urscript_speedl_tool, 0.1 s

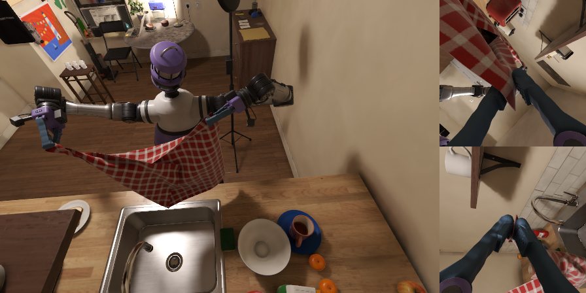R -541 433 381, 38 21 -90, -8 98 19, 1. L -62 464 490, -86 31 -41, 19 -54 -82, 2. Camera 1004, -5 78 63, 100 6 0

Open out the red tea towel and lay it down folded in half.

speedl(in_tool([0.000, 0.000, 0.000, 0.00, 0.00, 0.00]), a=5) # right
rq_move(255) # right
speedl(in_tool([0.000, 0.000, 0.000, 0.00, 0.00, 0.00]), a=5) # left
rq_move(255) # left
